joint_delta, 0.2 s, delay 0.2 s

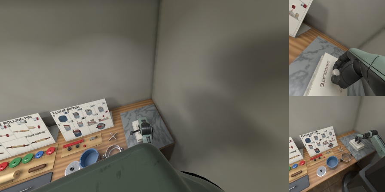R joints -74 -7 116 1 -71 -1, 183 434 84, -1 1 -100, 27 96 1, 19, tips 20 38 148, 30 76 150, 8 75 150, -13 51 68. Torso joints 796. Base. Head 67 47. Camera 61 74 915, 26 62 -74, 92 -38 0

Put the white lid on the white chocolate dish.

R501495486501524498485t502518495i498490497m500492497r500499500 B500500500 E500500
